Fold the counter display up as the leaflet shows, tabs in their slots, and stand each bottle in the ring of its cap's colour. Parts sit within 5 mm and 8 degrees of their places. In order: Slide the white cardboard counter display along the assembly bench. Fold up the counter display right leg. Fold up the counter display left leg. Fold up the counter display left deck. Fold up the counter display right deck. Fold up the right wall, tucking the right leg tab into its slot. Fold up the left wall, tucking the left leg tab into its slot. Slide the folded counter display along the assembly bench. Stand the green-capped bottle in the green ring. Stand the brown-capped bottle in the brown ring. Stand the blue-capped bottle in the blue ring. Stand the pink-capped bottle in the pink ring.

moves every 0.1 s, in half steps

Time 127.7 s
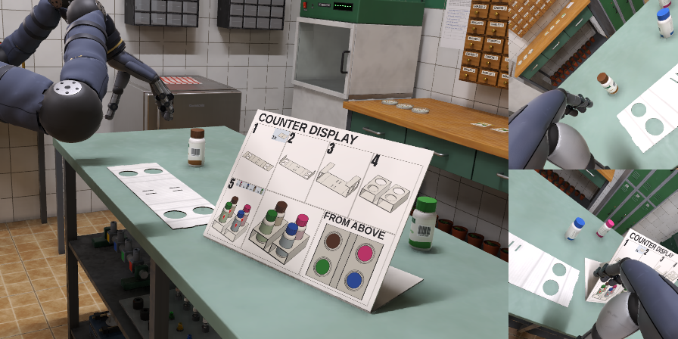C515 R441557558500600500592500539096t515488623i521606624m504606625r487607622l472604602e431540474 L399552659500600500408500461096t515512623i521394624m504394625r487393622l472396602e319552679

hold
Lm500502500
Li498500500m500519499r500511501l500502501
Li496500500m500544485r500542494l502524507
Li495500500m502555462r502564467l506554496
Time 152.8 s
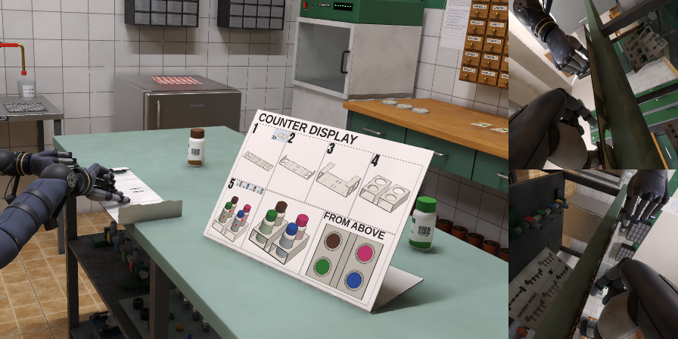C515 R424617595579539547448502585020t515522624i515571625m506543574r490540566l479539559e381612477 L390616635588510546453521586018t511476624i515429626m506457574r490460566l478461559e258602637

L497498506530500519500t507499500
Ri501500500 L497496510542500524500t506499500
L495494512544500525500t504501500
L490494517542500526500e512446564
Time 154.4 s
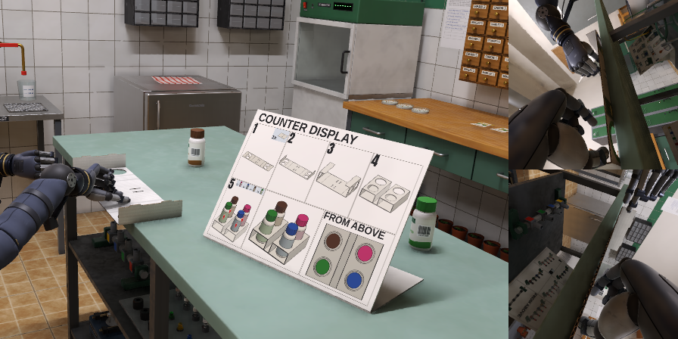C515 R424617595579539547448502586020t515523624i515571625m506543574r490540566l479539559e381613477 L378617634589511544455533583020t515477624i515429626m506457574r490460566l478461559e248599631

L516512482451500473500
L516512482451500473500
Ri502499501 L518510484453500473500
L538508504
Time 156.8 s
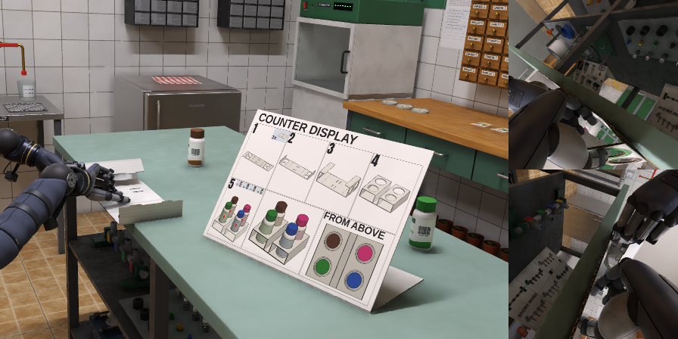C515 R424617595579539547448502586020t515523624i515571625m506543574r490540566l479539559e381613477 L398613620584511553457455578022t513479625i516427626m506457574r490460566l478461559e280598652

L504502498498500500500
Lt501496499i500499500
hold
Lt501497500i499500500
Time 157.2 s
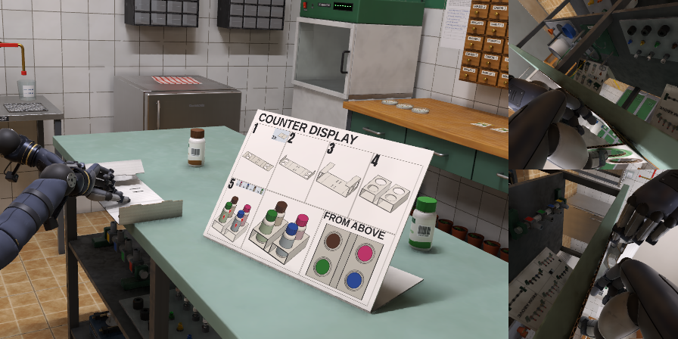C515 R424617595579539547448502585020t515523624i515571625m506543574r490540566l479539559e381613477 L398613620584511552457456579021t514478624i515426626m506457574r490460566l478461559e280598652

Li499501500
L493498513511498507500t501497500
L482496534528498517500i500502500
L475500548513500509500
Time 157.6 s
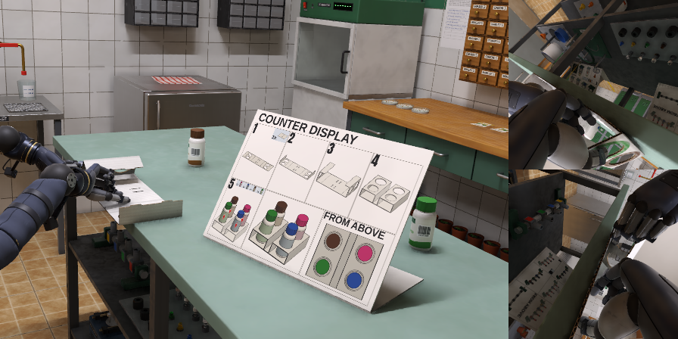C515 R424617594579539547448502585020t515523624i515571625m506543574r490540566l479539559e381613477 L396613623583511554459446574019t515476624i514427625m506457574r490460566l478461559e281595655

R500512498 L475506548479500488500
R500498498t503500499i502500500 L478512538458500474500t501499500i501501500
R498480496 L485512527453500469500t500502500i500501500
R485478466503500492500 L466508501458500474500
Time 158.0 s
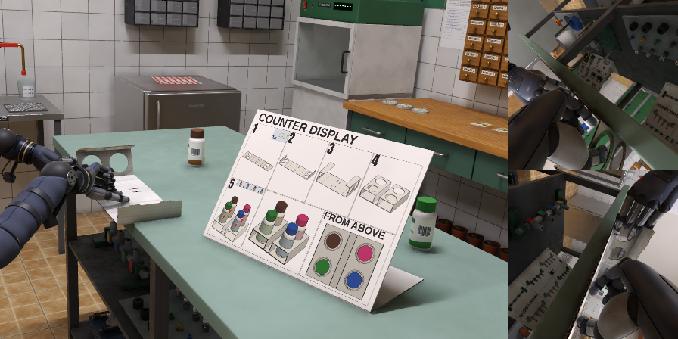C515 R424616594579541547448502585019t517523624i517571625m506543574r490540566l479539559e382612477 L392615631585511551454471584018t515475624i515428626m506457574r490460566l478461559e267592654

R466490424510500479500t499499500i499500500 L437500469470500481500
R448502398513500471500t498499501 L454490437477500490500
R447504394515500469500 L508486418476498498500
R470508423526500487500 L564488442475498509500
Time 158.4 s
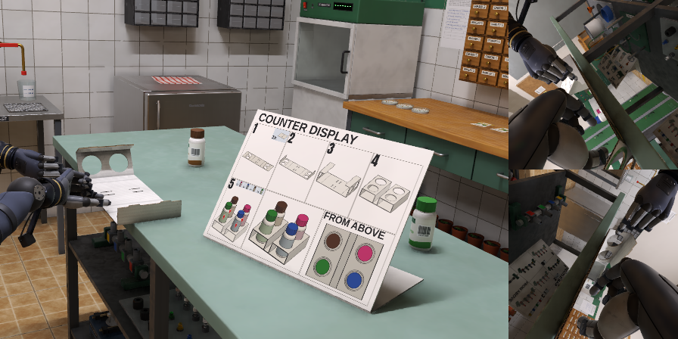C515 R414614576584522549449504586021t516522624i516572625m506543574r490540566l479539559e367609456 L385613619586515549452493587019t515477624i515429626m506457574r490460566l478461559e258598642

R498512458539500508500i499499500 L594492484474498517500e618522540
R514514479550502523500 L605500511477498526500e633500554
R514516483551502527500 L605508517483500530500
R512516481552502525500 L573518512492502523500
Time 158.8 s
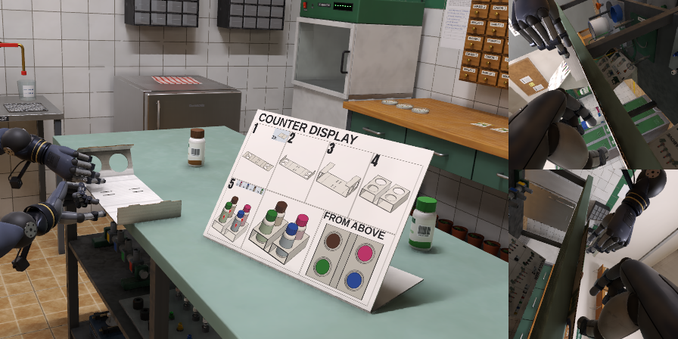C515 R415616570582515555451470582020t516522624i515571625m506543574r490540566l479539559e358607450 L406614618581536546451498587019t515477624i515429626m506457574r490460566l478461559e285600651

R514516481552502525500 L532530505
R514514481553502528500 L504526500498500502500
R512512483551500527500e500512518
R532512503533500515500e519516528 Li501500500
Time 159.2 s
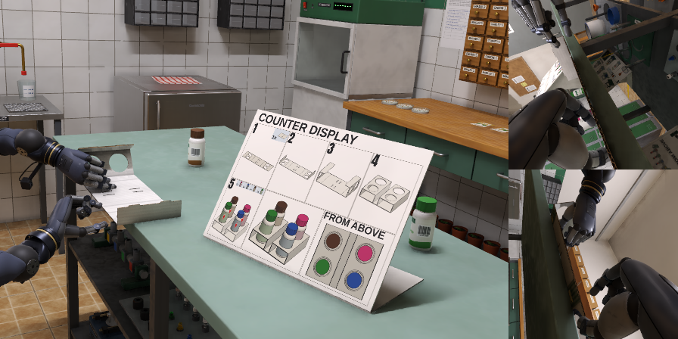C515 R418619566580509560461432563020t516522624i515571625m506543574r490540566l479539559e356609452 L410617619580540545451498587019t514477624i514429625m506457574r490460566l478461559e289600652

R561508528506502501500e542516539 Lt501500500
R553500536479502486500
R520498522458502474500
R499498510447502466500 Lt502500500i502499500
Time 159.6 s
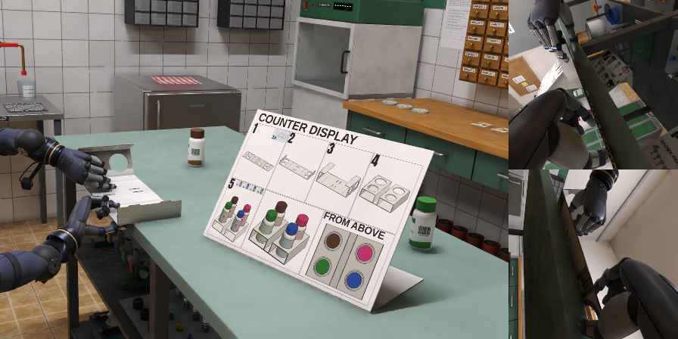C515 R427620571581509558457443569020t516522624i515571625m506543574r490540566l479539559e364610457 L410617618580540545451499587020t514478624i514429625m506457574r490460566l478461559e289600652

R495496506445502464500
R498492504445502466500
R498490504443502466500
R498488504443500468500t499501500
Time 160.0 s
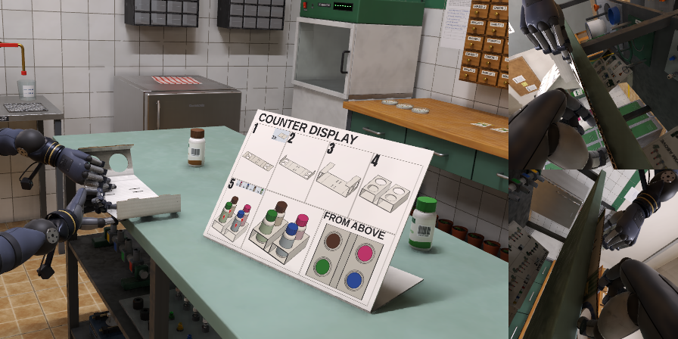C515 R426618572585510552449487585021t516522625i515571625m506543574r490540566l479539559e367607453 L410617619580540545451499587020t515478624i515429625m506457574r490460566l478461559e289600652

R497488506443500470500 Lt502500501i502500501
R497490508443500470500i501500500
R495492510443500470500e556488520 Li502499501
R493492513441500470500t498501499e552498538 L498512502t502499500
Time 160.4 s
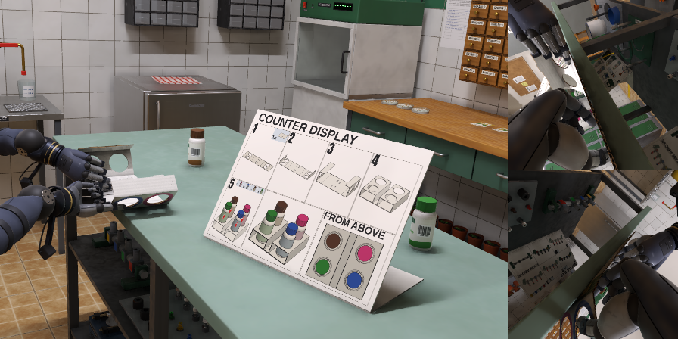C515 R425615573587510548452534581019t516523625i514570625m506543574r490540566l479539559e379603454 L410617618580540545451499587020t515478625i515429626m506457574r490460566l478461559e289600652

R492496517441502472500e548508557
R485498529456502479500t497500500i501503501e533516566
R478500540477502490500i501505501e512524564
R477502546508500505500t497500500i501507501e486528541
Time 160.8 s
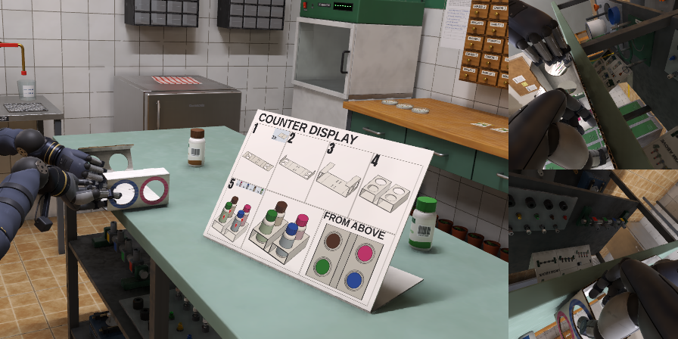C515 R422613578589511544460563566019t515521625i516567625m506543574r490540566l479539559e386606466 L410617618580540545451499587019t515478625i515429626m506457574r490460566l478461559e289600652

R477506544536498520500i500507501e463528512
R485508529536498520500t498502500i500507501e462520498 Lt502500499
R495504514519498510500t499503499
Rt500504500
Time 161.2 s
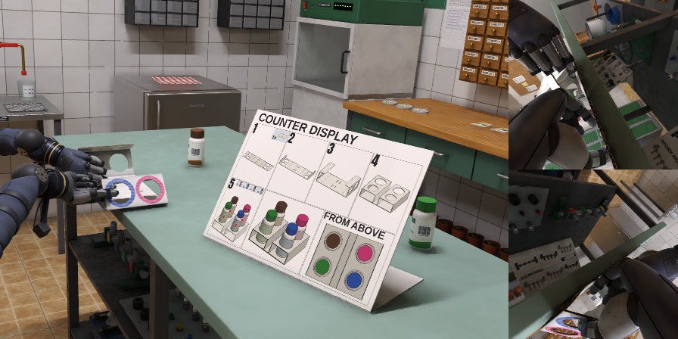C515 R419613584588511547454545576023t513521625i516574626m506543574r490540566l479539559e381609467 L410617618580540545451499587020t515478624i515429626m506457574r490460566l478461559e289600652

R500502502i499499499
Ri499497499
Li502498500
Rt501503499i500498500
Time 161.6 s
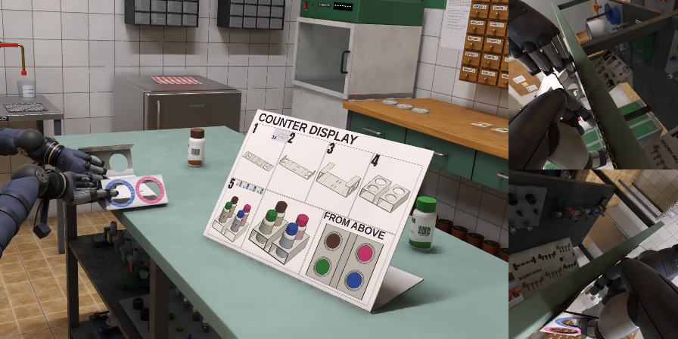C515 R419613584588511547453544576021t514522625i515572625m506543574r490540566l479539559e380609467 L410617618580540545452499587020t515478624i515429625m506457574r490460566l478461559e289600652

R505500492492502497500 Lt502499501
R515496471475502487500
R523496456t501502500
R525504452510500505500
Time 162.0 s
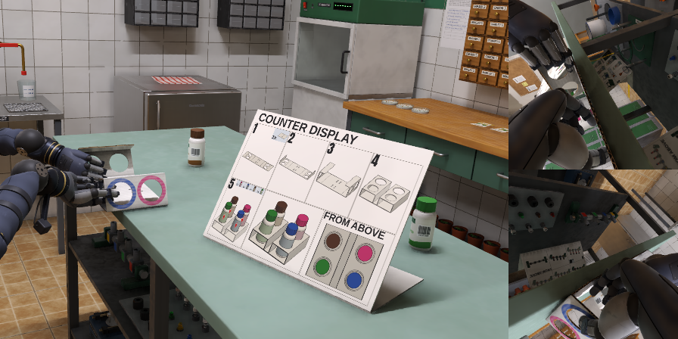C515 R422613578588511545457555571018t514524624i515571625m506543574r490540566l479539559e384606464 L410617619580540545451499587019t515477625i515428625m506457574r490460566l478461559e289600652

R522510460538500520500
R517510472549500527500t501499500 Lt502500500
R495508473546498525500t500498500
R456504463534498518500
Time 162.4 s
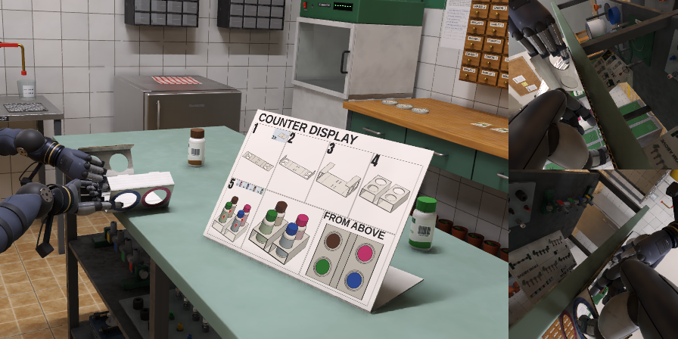C515 R424615571586511549449523583018t515524624i515571625m506543574r490540566l479539559e376603451 L410617619580540545451499587019t515477625i515429625m506457574r490460566l478461559e289600652

R439506468529492515500 Lt502500500i502499501
R457512492532478517500
R483522510538466522500 Lt502501500
R492526517542462524500 Li502500500
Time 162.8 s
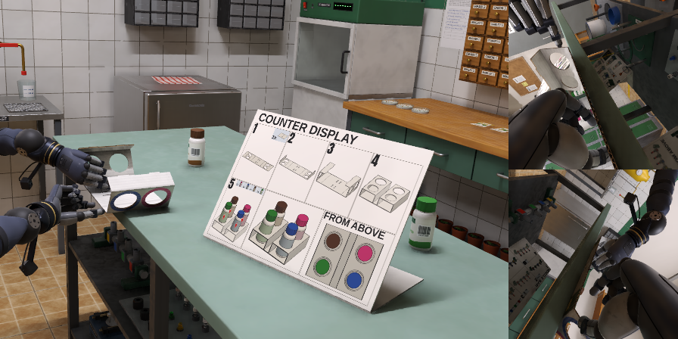C515 R414617569577509564436496577019t515523624i515571625m506543574r490540566l479539559e372599444 L410617618580539545451499587019t515477625i515429626m506457574r490460566l478461559e289600652

R490526517542460524500
R488524519540460522500
R504520521532456519500
R536512526519446510500
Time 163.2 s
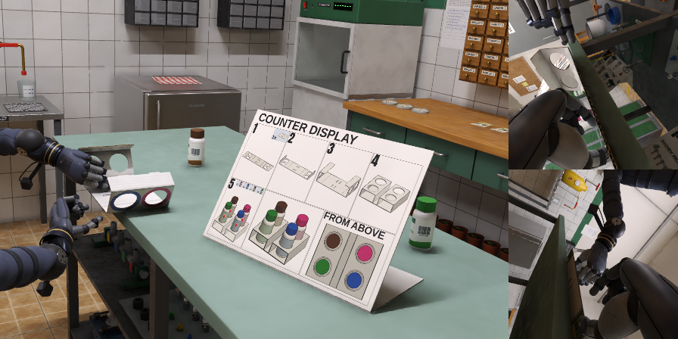C515 R411622574553499585421465550019t515523624i515571625m506543574r490540566l479539559e385597451 L410617618580539545451499587020t515478624i515429625m506457574r490460566l478461559e289600652

R552494519511446509500 Li501499500
R538468504512460521500
R514452497515472534500
R504450500520474542500
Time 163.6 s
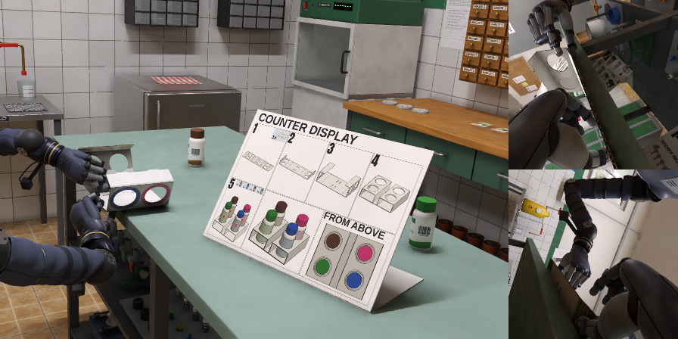C515 R417616576525495597416449519020t517522624i515571625m506543574r490540566l479539559e398594461 L410617618580540545451499587020t515478624i515429625m506457574r490460566l478461559e289600652

R501456510526472543500 Lt502500500
R498470516530468541500
R496482518528482537500t497503500 Li502499501
R496490518519514534500
